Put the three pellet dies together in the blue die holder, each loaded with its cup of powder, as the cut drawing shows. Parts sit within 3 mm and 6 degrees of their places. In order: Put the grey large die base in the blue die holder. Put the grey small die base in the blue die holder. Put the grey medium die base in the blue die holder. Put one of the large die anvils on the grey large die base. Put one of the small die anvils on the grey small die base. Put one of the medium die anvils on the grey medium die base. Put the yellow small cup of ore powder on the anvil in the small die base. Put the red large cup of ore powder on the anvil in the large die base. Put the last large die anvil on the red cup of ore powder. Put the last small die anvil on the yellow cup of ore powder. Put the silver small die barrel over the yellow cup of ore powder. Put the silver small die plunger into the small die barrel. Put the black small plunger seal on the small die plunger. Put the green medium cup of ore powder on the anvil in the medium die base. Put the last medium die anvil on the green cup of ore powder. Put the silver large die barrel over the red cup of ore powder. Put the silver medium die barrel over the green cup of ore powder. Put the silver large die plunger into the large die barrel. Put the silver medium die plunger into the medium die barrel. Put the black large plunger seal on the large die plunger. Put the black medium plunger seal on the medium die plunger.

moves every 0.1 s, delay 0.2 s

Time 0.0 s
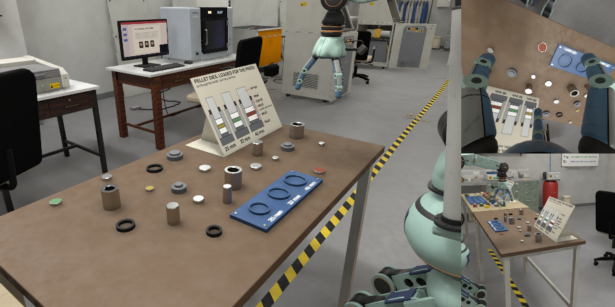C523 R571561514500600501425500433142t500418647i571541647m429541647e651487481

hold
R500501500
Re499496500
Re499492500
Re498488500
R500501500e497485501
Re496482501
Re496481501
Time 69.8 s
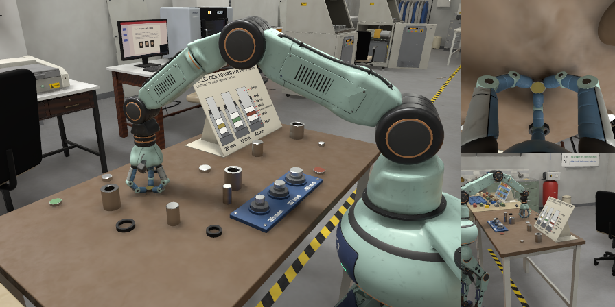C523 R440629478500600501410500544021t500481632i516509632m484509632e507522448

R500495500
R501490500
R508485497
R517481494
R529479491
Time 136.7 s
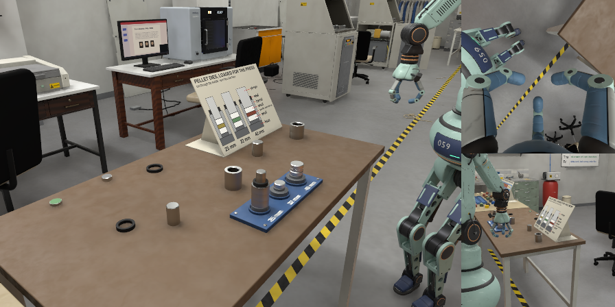C523 R664591586500600500416500554046t500469632i527515632m473515632e726467583

B509476421
B509476422
B509476423
B508478429
B508479433
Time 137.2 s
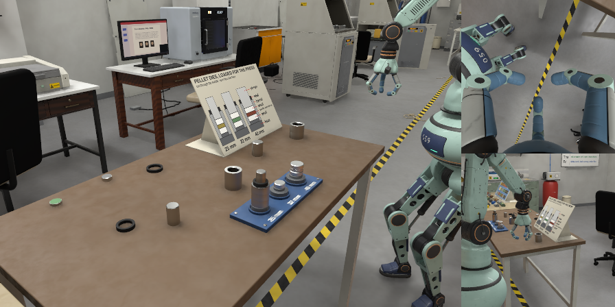C523 R659591618500600500436500577046t500469632i527515632m473515632e717467597

B507481438
B506484445
B505486453
B505488462
B504491471
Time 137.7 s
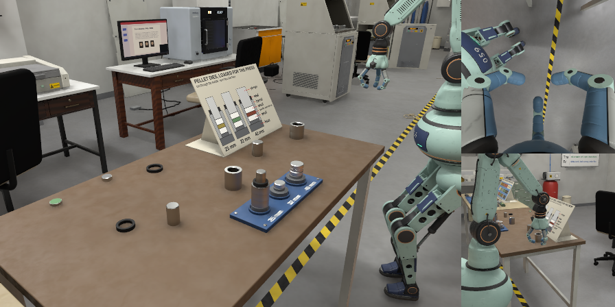C523 R661591645500600500457500590046t500469632i527515632m473515632e713467610

B503494480
B501497490
B502499497
B506498500
B512495501
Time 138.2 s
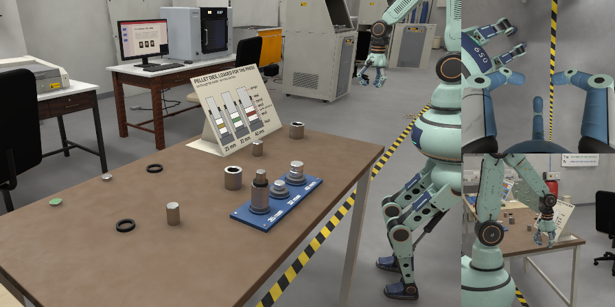C523 R664591656500600500466500594046t500469632i527515632m473515632e712467616

B519491501
B525489500
B531486500
B536484500
B541482500
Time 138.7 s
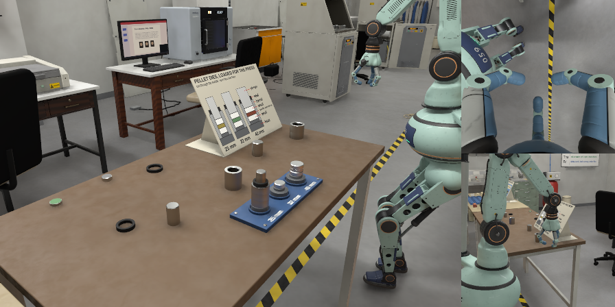C523 R658590661499600500466500594046t500469632i527515632m473515632e706467621

B545480500
B549478500
B554476500
B557475500
B559474501
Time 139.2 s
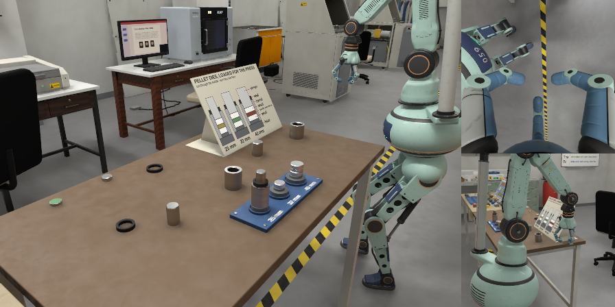C523 R641590675499600500466500594046t500469632i527515632m473515632e686467637

B562473501
B563472500
B565471500
B565471501
B566471501
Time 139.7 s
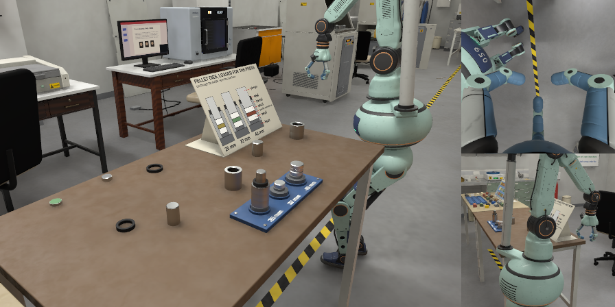C523 R610590699499600500466500594046t500469632i527515632m473515632e657467660

B565471500
B563472500
B561473500
B559474500
B556475500
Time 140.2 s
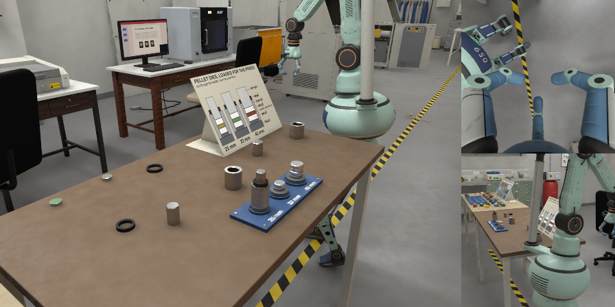C523 R578591724500600500466500594046t500469632i527515632m473515632e626467684

B553477501
B549479501
B544481500
B540482500
B535484500
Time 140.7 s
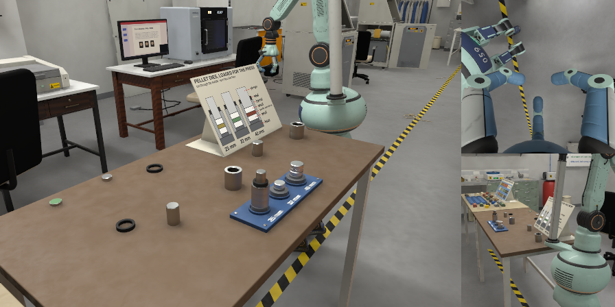C523 R552591745500600500465500594046t500469632i527515632m473515632e600467705

B530487500
B523490500
B517492500
B512495500
B506498500
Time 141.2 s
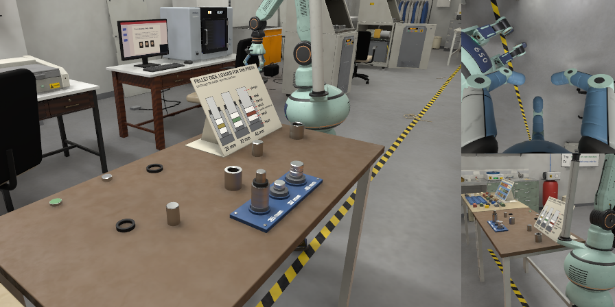C523 R536591757500600500465500594046t500469632i527515632m473515632e585467717

B502499502
B503498506
B507496511
B511494516
B515493522
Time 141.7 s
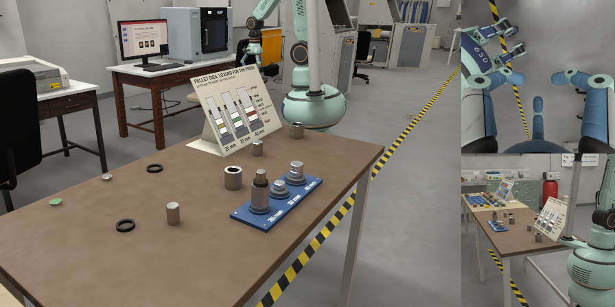C523 R534591759500600500465500594046t500469632i527515632m473515632e582467720

B518491527
B521490531
B525488536
B528487541
B531486546
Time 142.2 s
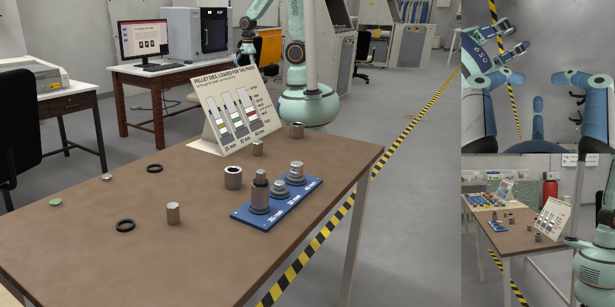C523 R524590759500600500458500591046t500469632i527515632m473515632e574467725

B533485550
B536483554
B539482557
B542481561
B544481565
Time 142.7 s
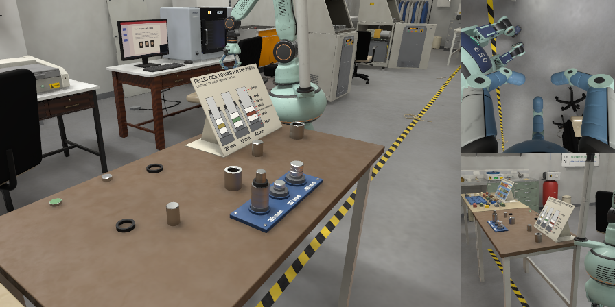C523 R503591759500600500443500582046t500469632i527515632m473515632e557467733

B546480568
B549479572
B550478574
B552477577
B554477579
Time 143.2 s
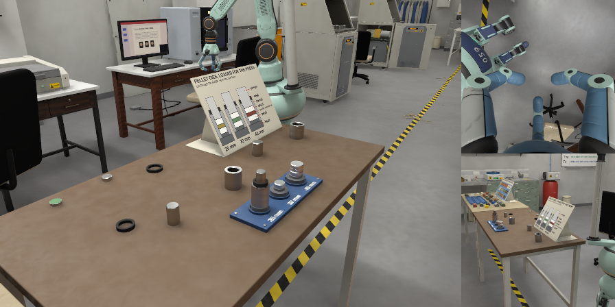C523 R470590750500600500423500563046t500469632i527515632m473515632e532467740

B554477579
B555477581
B556476583
B557476584
B558476584
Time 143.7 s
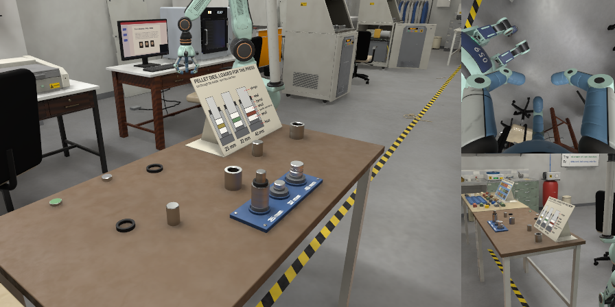C523 R439591730500600500407500537046t500469632i527515632m473515632e500467739

B558475585
B558475585
B557476584
B557476584
B556476582
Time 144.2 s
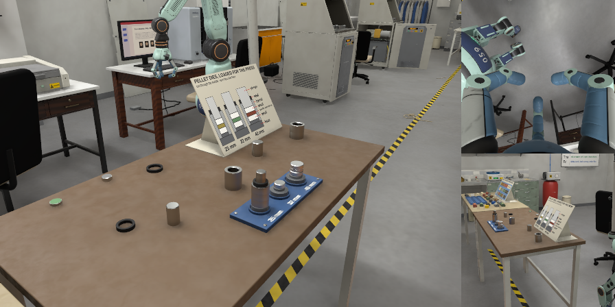C523 R413591699500600500400500505046t500469632i527515632m473515632e468467727

B556476581
B555477580
B553478578
B551478576
B550478573
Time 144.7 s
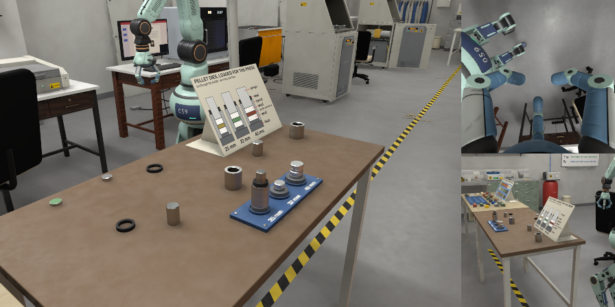C523 R400591666500600500403500477046t500469632i527515632m473515632e443467707

B547479570
B546480568
B543481564
B540482560
B538483557
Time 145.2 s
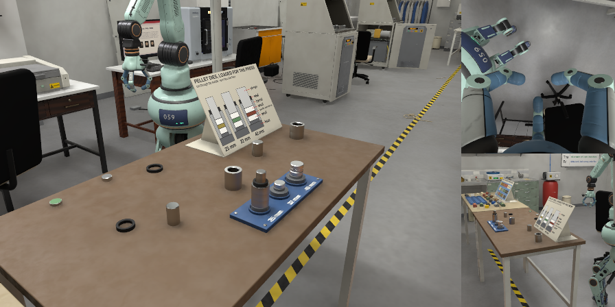C523 R397591628500600500415500448046t500469632i527515632m473515632e427467683

B536484553
B533485548
B529486543
B526487540
B523488536
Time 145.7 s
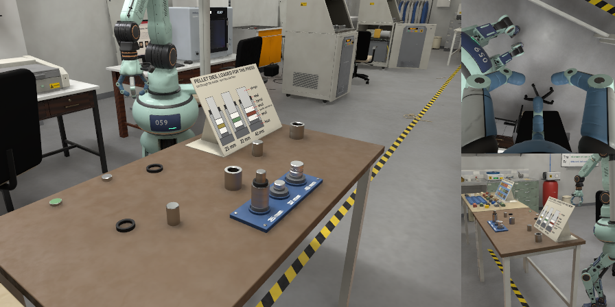C523 R402591602500600500428500431046t500469632i527515632m473515632e419467662

B520490530
B517492525
B514494520
B510495515
B506496510
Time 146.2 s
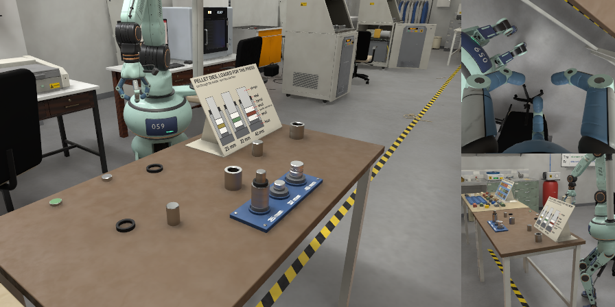C523 R407591587500600500437500422046t500469632i527515632m473515632e417467649

hold
hold
hold
hold
hold
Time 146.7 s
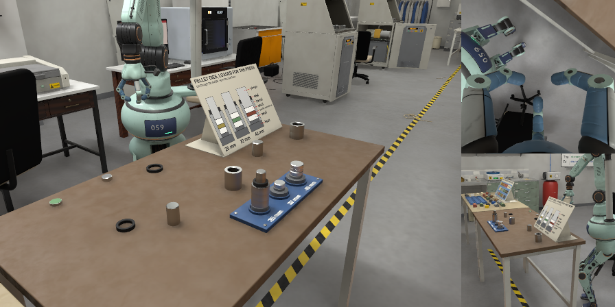C523 R408591584500600500440500420046t500469632i527515632m473515632e416467646

hold
B503498504
B509494513
B518488525
B527482536
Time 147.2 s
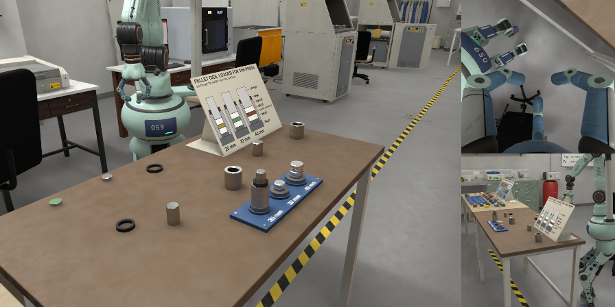C523 R409590584500600500440500420046t500469632i527515632m473515632e416467645

B534477546
B540474554
B545471560
B548469565
B550468568
